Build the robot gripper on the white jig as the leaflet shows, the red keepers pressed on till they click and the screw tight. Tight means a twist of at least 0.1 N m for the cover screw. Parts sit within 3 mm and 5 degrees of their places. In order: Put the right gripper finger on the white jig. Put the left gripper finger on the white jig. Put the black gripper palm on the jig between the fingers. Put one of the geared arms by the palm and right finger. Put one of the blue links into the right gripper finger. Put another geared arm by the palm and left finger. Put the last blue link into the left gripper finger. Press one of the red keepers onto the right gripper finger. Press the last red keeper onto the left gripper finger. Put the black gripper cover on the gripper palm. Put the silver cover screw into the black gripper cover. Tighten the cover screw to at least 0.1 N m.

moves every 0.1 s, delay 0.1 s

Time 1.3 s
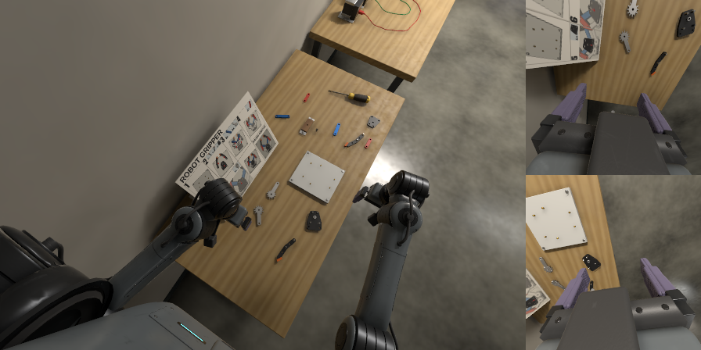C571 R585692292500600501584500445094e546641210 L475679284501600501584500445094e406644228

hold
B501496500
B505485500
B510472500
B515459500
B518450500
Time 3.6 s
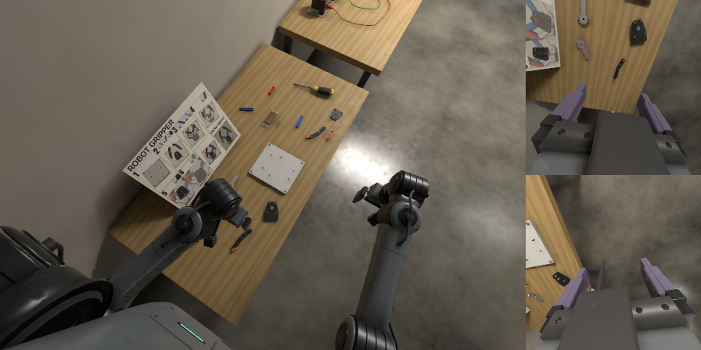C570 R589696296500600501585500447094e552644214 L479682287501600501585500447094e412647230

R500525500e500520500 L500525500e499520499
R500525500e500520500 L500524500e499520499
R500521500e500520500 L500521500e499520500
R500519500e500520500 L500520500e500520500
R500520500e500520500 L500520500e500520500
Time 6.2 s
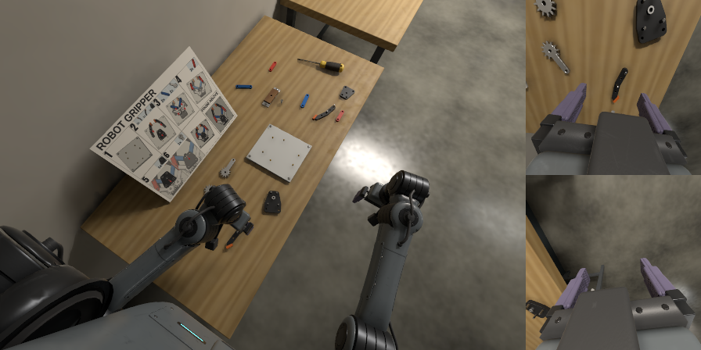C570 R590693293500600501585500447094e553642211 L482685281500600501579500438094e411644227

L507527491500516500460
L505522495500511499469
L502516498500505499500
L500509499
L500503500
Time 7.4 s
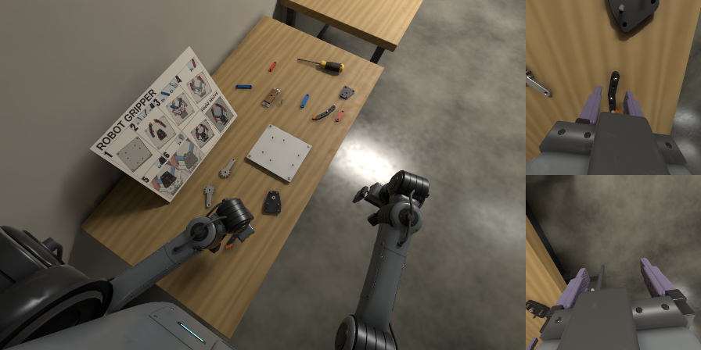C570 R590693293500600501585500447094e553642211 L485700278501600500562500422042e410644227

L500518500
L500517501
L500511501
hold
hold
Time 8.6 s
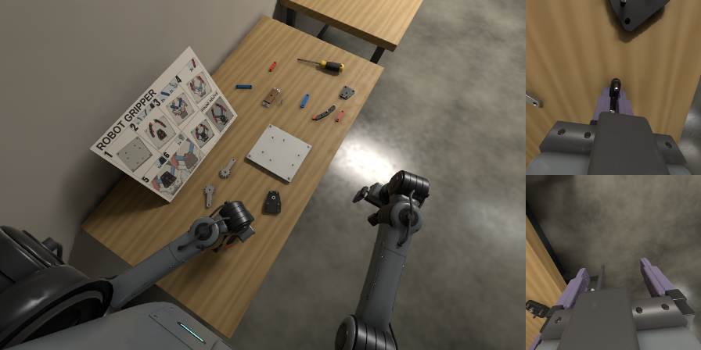C570 R590693293500600501585500447094e553642211 L485707278501600500561500421015e410644228

L500486500
L500474500
L500471500
L500474499
L500485499
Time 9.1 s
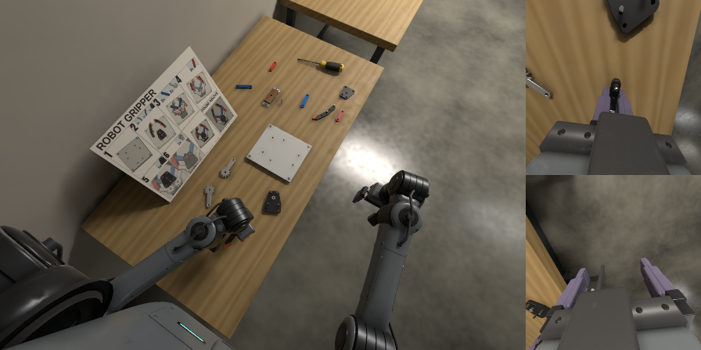C570 R590693293500600501585500447094e553642211 L485698278501600500561500421015e411644227

L500495500
hold
hold
B500501499
B502505493
B507513480
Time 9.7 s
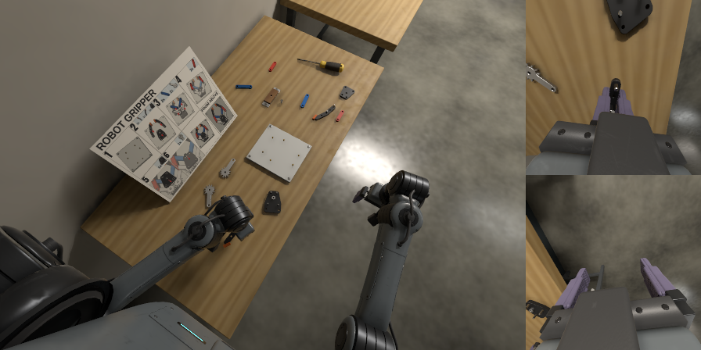C570 R590693293500600501585500447094e552642211 L485694278501600500561500421015e411644227

B513522466
B518530453
B523537443
B526541435
B528544429
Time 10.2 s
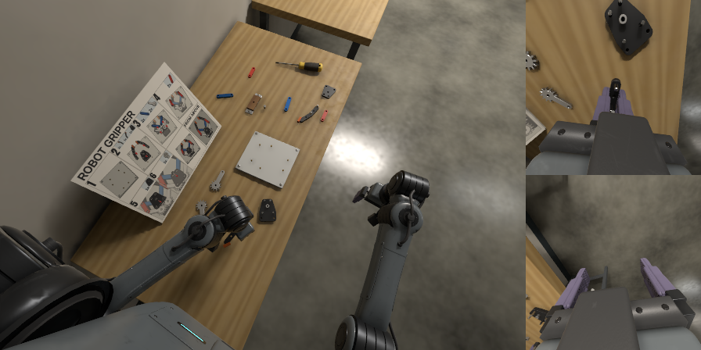C570 R588695290500600501584501446094e550644208 L483696276500600500561500420015e409646225

B529545427
B529545428
B527543432
B524539438
B520533447
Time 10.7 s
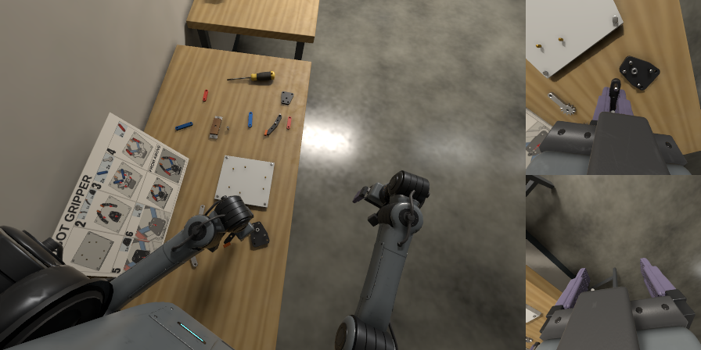C570 R591694292500600501584501445094e552643210 L486695279500600500560500420015e411646229

B516526459
B511517472
B505509486
hold
hold
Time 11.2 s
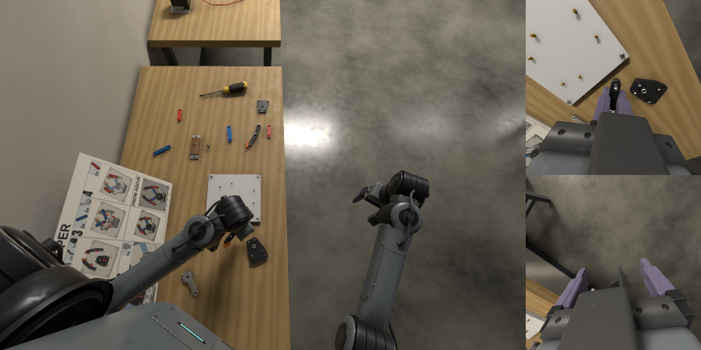C570 R587695294500600501585501447094e550644211 L483696279501600500562500421015e409646226

hold
hold
hold
hold
L498499507500502500500
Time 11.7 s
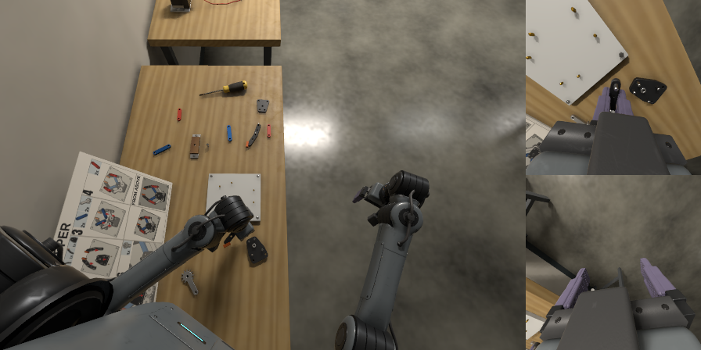C570 R587695294500600501585500447094e550644211 L483696278501600500562500421015e409646226

L495499516500504500500
L493499526500506500500
L492499533500509500500
L490499542500514500500
L487500548501518500500
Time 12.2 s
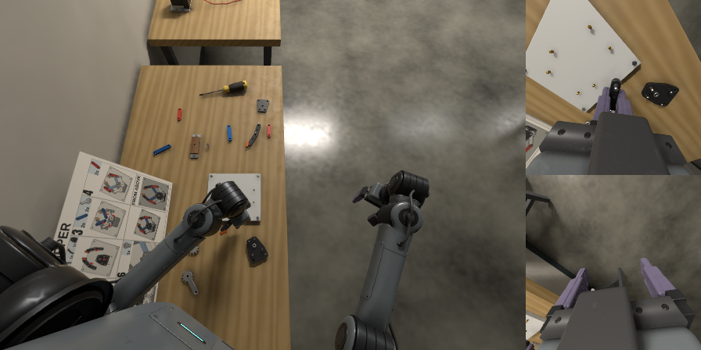C570 R587695294500600501585500447094e550644211 L480695289501600500554499416015e416647225

L487500550501518500500
L487501548501517501500
L489506541501514501500
L491511531500510500500
L494515517500506500500
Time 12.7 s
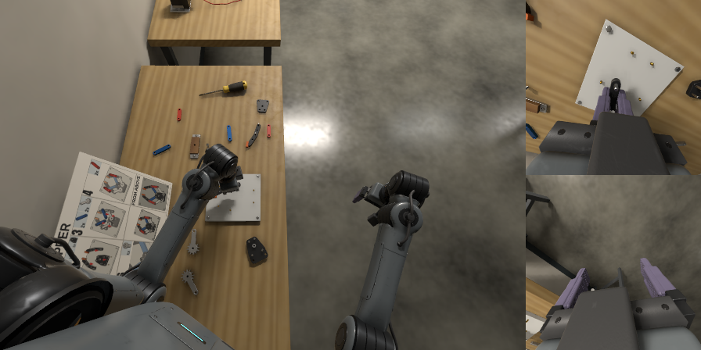C570 R587695294500600501585500447094e550644211 L473697314501600500525500403015e431651235

L498515506
L499509501
hold
hold
L501501500
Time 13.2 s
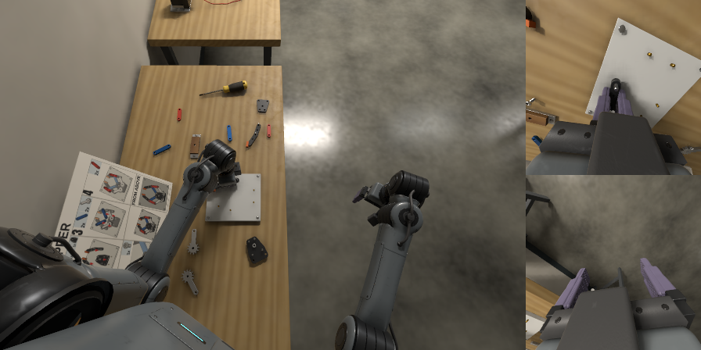C570 R587695294500600501585500447094e550644211 L471702318501600500520500402015e432651238

L501503500500501501500
L500504500
L500504501
L500506500
L500507499
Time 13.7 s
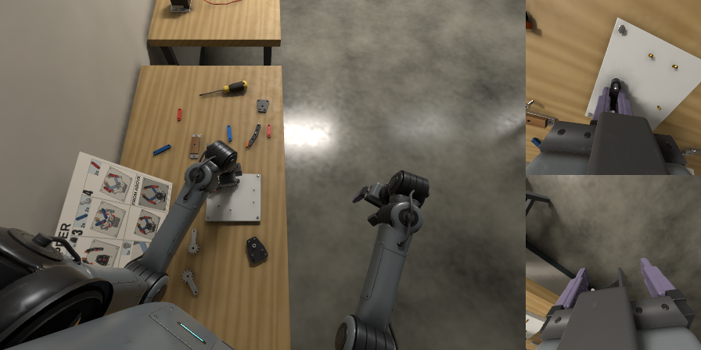C570 R587695294500600501585500447094e550644211 L472704318500600500519500402015e431651238

L500506499
L500502500
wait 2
L500501500500500500515
L500501500500500500507
hold
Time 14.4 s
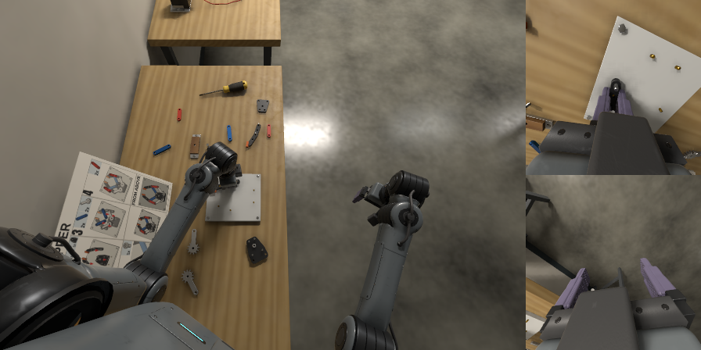C570 R587695294500600501585500447094e550644211 L472706318500600500519500402015e431651238

hold
hold
hold
hold
hold
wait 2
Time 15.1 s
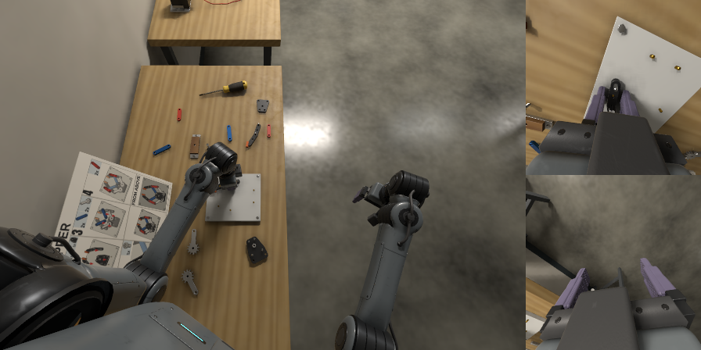C570 R587695294500600501585500447094e550644211 L472706318500600500519500402024e431651238

hold
hold
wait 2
L500490500500499500500
L501480503500497500500
L507477515500491500500
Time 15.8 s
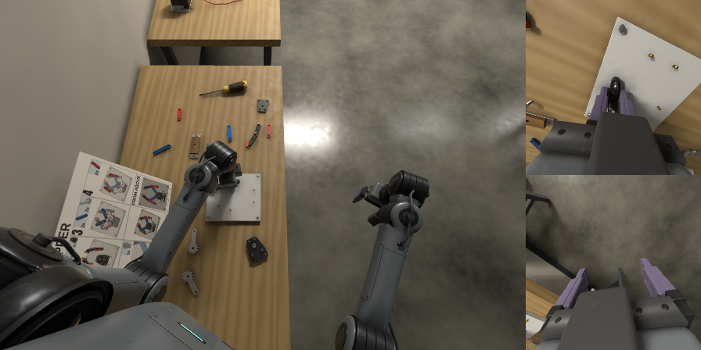C570 R587695294500600501585500447094e550644211 L472703318500600500520500402022e431651238

L513479530500484500520
L518485544500476500500
L522493552500470500500
L524498555500466500500
L524499555500464500500
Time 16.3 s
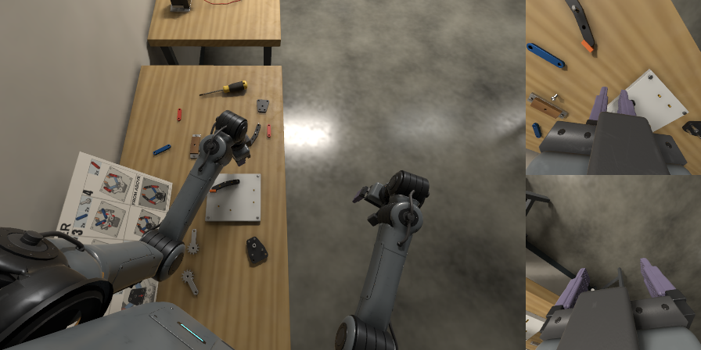C570 R587695294500600501585500447094e550644211 L481696339500600500558500419029e439650256

L524499555501464500500
L524499554501467500500
L521502548501474500500
L517505539501481500500
L510510523501489500500
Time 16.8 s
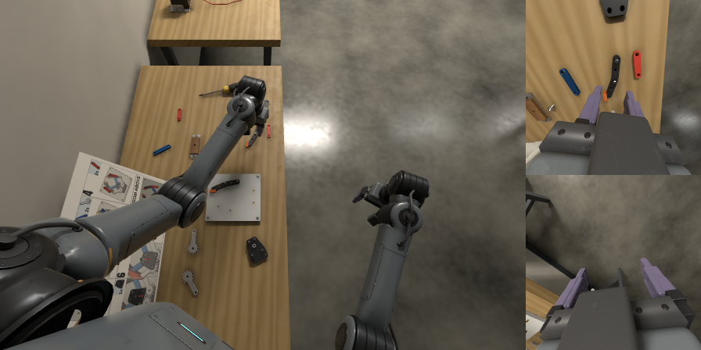C570 R587695294500600501585500447094e550644211 L493696368500600500594500465042e452638285

L505514510501495499500
L502512502
hold
hold
hold
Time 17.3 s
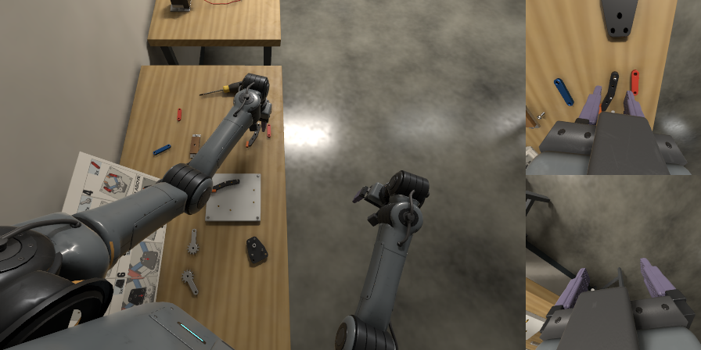C570 R587695294500600501585500447094e550644211 L495700372501600501596500473042e457633291

hold
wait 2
L499504500500500500486
L498509500
L498514499
L500516500
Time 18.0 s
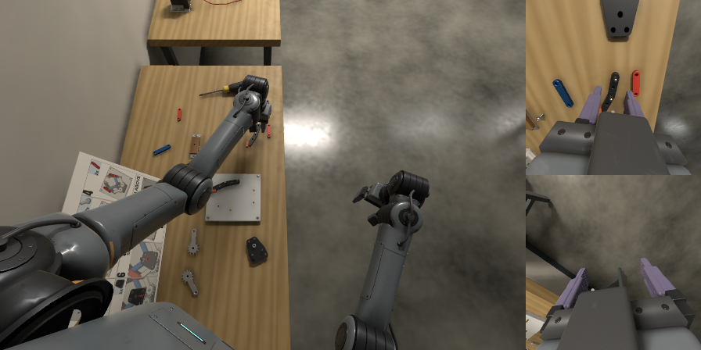C570 R587695294500600501585500447094e550644211 L495702372501600501596500472042e457633291

L501515500
L500510500
L499505500
hold
hold
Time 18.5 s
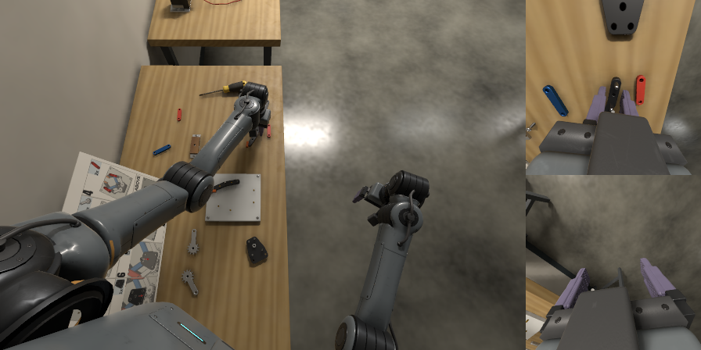C570 R587695294500600501585500447094e550644211 L494709372501600501596500472028e458632292

L500500500500500500479
hold
hold
hold
hold
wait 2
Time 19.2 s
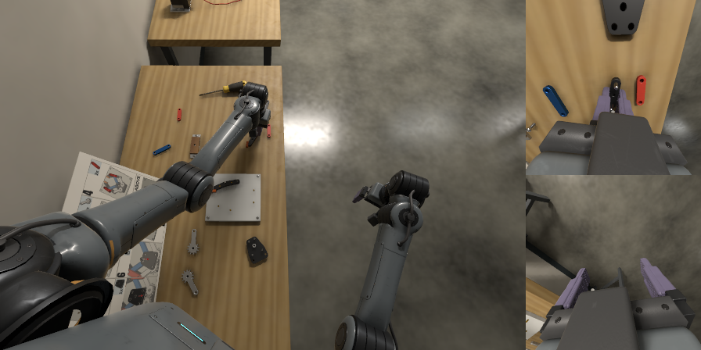C570 R587695294500600501585500447094e550644211 L494709372501600501596500472015e458632292

hold
L500490500500501500500
L499480497500503500500
L496475486500508500500
L492476473500514501500
L489482458499521501500
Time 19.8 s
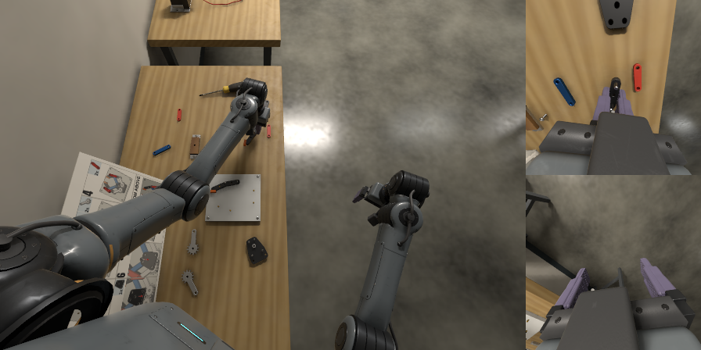C570 R587695294500600501585501447094e550644211 L493700368501600501593500464015e455636288

L486489448499526500500
L483495444499530500500
L482499442499533500500
L483501443499535500500
L483501443499536501500
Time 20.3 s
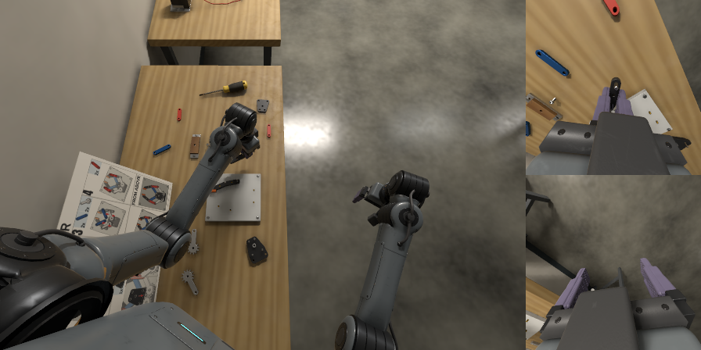C570 R587695294500600501585501447094e550644211 L485695339501600501561500421015e442649263

L483502443499535501500
L483502442499534500500
L483501442499531500500
L484501445500527500500
L486505453500522500500
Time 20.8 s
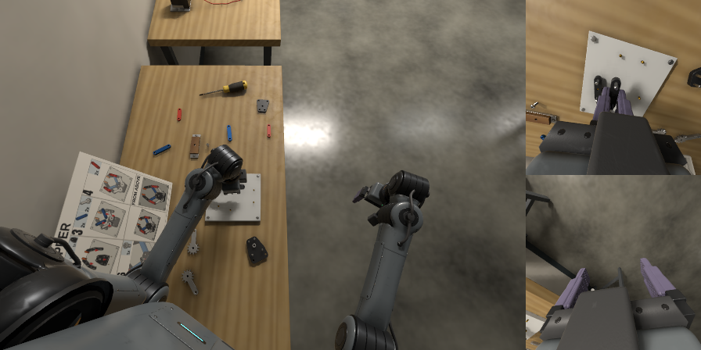C570 R587695294500600500585501447094e550644211 L476696308501600500503500400015e432651234

L489511462499516500500
L494515477499510500500
L497516491500505500500
L499511498
hold
